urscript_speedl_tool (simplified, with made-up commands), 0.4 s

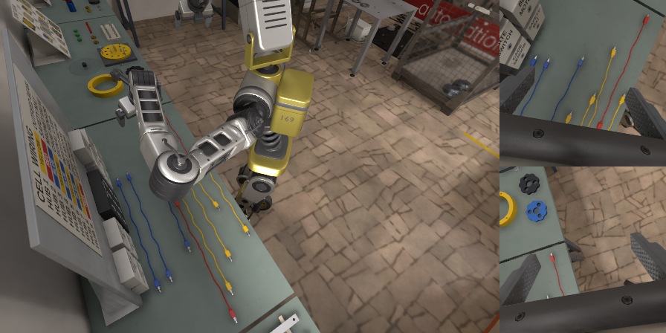R -188 488 1053, -25 82 51, 90 1 43, 110. L -316 589 628, -37 86 36, 70 0 72, 110. Base. Camera 1743, 7 80 60, 100 -8 0

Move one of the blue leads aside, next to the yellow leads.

right: speedl(in_tool([-0.001, -0.002, -0.001, 0.01, 0.00, -0.02]), a=5)
right: rq_move(0)
left: speedl(in_tool([-0.002, 0.000, -0.002, 0.01, 0.00, -0.02]), a=5)
left: rq_move(0)
set_base([0.011, 0.000, 0.372])
